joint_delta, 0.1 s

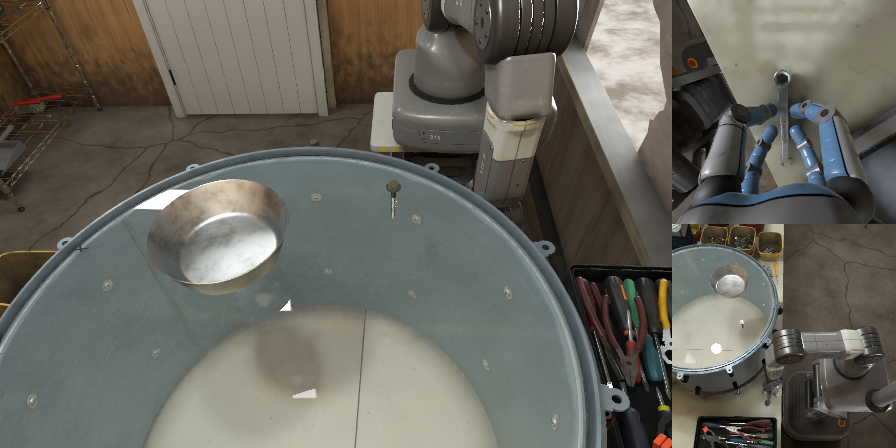R joints -9 68 112 -3 1 69, 322 50 15, 0 0 -100, 55 -84 0, 25, tips 0 -19 124, 18 0 123, 0 19 123, -19 0 123. Torso joints 330. Camera 822 -83 751, -68 -13 -72, -11 99 -8

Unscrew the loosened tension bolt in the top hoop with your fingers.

R500483514497503503499t500499500i500500500m500500500r500500500
